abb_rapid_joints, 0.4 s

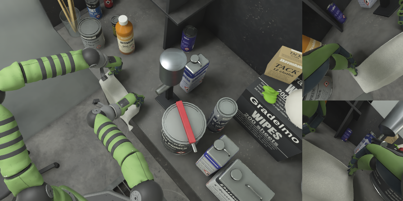R joints -36 75 38 75 -118 83 107, 599 325 30, 44 -8 -90, 90 0 44, 0, tips 14 35 146, 24 46 146, 6 46 144. L joints -108 -35 -114 100 -71 42 8, 605 533 32, -11 20 -97, -98 13 14, 0, tips 14 -33 146, 23 -45 144, 7 -46 144. Torso joints 500. Camera 344 -68 1182, 25 29 -92, 77 -64 0
T_ROB_R: MoveAbsJ [-35.5,75.1,38.3,75.2,-117.8,83.0,106.9], vmax, fine, tool0;
T_ROB_R: g_MoveTo 0.0;
T_ROB_R: Set_thumb [13.9,35.4,145.5];
T_ROB_R: Set_index [23.9,45.8,145.5];
T_ROB_R: Set_middle [6.4,45.6,144.3];
T_ROB_L: MoveAbsJ [-107.7,-34.8,-114.3,100.1,-70.6,42.4,7.5], vmax, fine, tool0;
T_ROB_L: g_MoveTo 0.0;
T_ROB_L: Set_thumb [14.4,-33.3,145.8];
T_ROB_L: Set_index [23.5,-45.3,144.3];
T_ROB_L: Set_middle [6.5,-45.9,144.3];
Set_torso [500.0];

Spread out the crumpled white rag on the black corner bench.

T_ROB_R: MoveAbsJ [-34.7,78.6,35.9,63.5,-118.4,75.5,100.1], vmax, fine, tool0;
T_ROB_R: Set_thumb [15.6,50.3,143.9];
T_ROB_R: Set_index [20.1,33.4,139.6];
T_ROB_R: Set_middle [5.4,39.6,141.3];
T_ROB_L: MoveAbsJ [-119.5,-43.4,-118.2,86.1,-73.4,48.4,5.2], vmax, fine, tool0;
T_ROB_L: Set_thumb [15.7,-49.4,145.0];
T_ROB_L: Set_index [20.6,-35.6,139.8];
T_ROB_L: Set_middle [6.0,-39.2,140.7];
